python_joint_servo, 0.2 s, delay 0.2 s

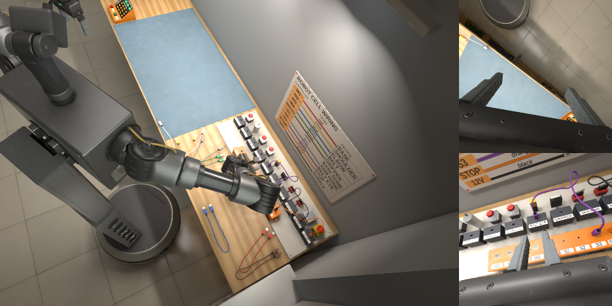R joints 63 64 -123 108 11 -61 -62, 486 -482 162, 66 -33 -68, -47 -88 -3, 23. L joints -15 128 20 128 -67 28 146, 368 436 513, 0 0 -100, 0 100 0, 110. Torso joints 927. Base. Camera -103 -584 1360, 42 18 -89, 59 -80 11
right.servo_j([1.102, 1.116, -2.140, 1.884, 0.198, -1.065, -1.088])
right.gripper.move(0.023)
left.servo_j([-0.262, 2.228, 0.354, 2.242, -1.162, 0.496, 2.555])
left.gripper.move(0.110)
torso.move(0.927)
base.move(0.000, 0.000, 0.000)

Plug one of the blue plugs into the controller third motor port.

right.servo_j([1.040, 1.293, -2.093, 2.070, 0.161, -0.874, -0.721])
right.gripper.move(0.040)
left.servo_j([-0.260, 2.228, 0.355, 2.244, -1.162, 0.496, 2.556])
